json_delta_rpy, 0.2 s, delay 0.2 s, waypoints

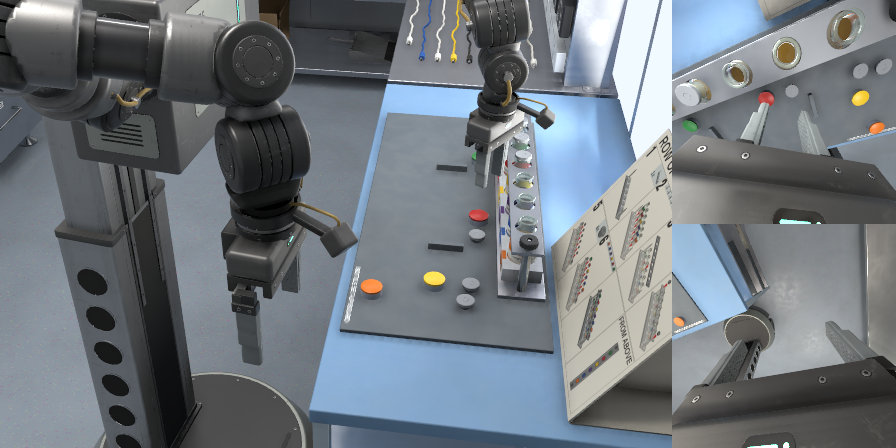R 394 -487 319, 0 0 -100, 0 -100 0, 110. L 559 157 144, 0 0 -100, -44 -90 0, 42. Base. Camera 651 -1112 915, -23 78 -58, 96 28 0

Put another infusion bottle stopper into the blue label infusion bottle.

{"right": {"position": {"x": 0.4, "y": 0.5, "z": -0.1}}, "left": {"position": {"x": -7.5, "y": -18.3, "z": -68.7}, "rotation": {"roll": 0.1, "pitch": 0.0, "yaw": 7.8}}}
